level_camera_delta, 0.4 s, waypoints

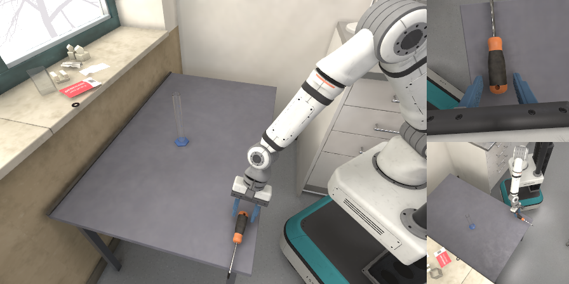R 99 668 366, -17 94 -29, -95 -8 30, 49. Camera 713, 0 69 72, 100 0 0

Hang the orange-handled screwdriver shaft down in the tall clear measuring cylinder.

R496521493500500500500
